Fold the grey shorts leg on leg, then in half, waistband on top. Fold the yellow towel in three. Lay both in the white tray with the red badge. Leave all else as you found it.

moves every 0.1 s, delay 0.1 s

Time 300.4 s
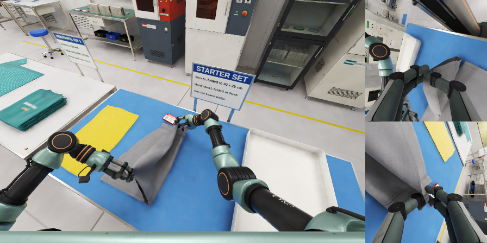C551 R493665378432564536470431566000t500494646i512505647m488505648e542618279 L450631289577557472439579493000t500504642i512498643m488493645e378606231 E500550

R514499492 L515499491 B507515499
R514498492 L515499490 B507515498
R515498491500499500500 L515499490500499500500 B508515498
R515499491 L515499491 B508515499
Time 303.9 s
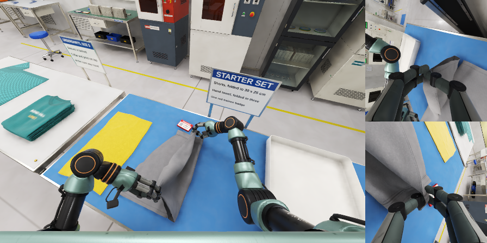C551 R518663365433567533465433566000t500494646i512505647m488505648e557627266 L475630274576559473438578495000t500504642i512498643m488493645e412628219 E500550

R499493501499498497500 L496497498503502502500
R499493502499498497500 L495497498503502502500
R499494502500498497500 L494497498503502502500
R498495501500498496500 L493498498503503502500
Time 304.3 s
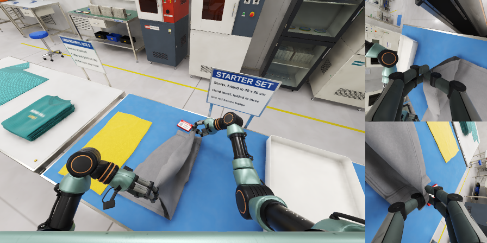C551 R518661366435570530461435565000t500494646i512505647m488505648e556626268 L473629273574562473436577500000t500504642i512498643m488493645e409627220 E500550

R498494502499498496500 L493498499503503502500
R498495502499497496500 L492498500503503502500
R498497502499497497500 L492499501504503503500
R497498501500498497500 L491500501504503504500
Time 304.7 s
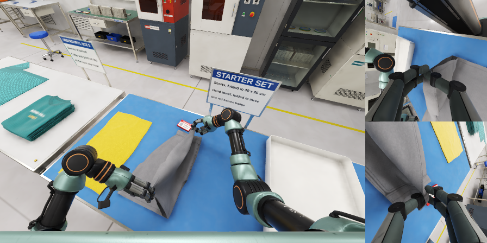C551 R517659367438574527454439564000t500494646i512505647m488505648e554623272 L469629274570566473433574507000t500504642i512498643m488493645e402624222 E500550

R496500501500498497500 L490500502503502504500
R495500501500497497500 L487503503503503504500
R495501502499497497500 L485505504504503504500
R494504502499498498500 L483507505504503504500
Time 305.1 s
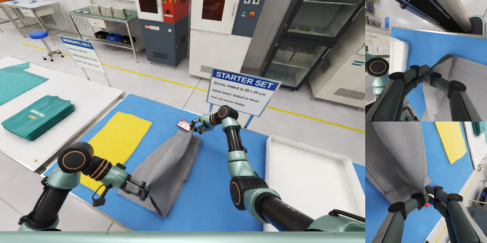C551 R514660368441577524449441563000t500494646i512505647m488505648e551622275 L464631276565571474429569514000t500504642i512498643m488493645e394620225 E500550

R493505502500498498500 L482510506504503504500
R493505502500498498500 L481512506504502505500
R494504503500498498500 L480513506504502505500
R494506503499497497500 L480513506504503505500
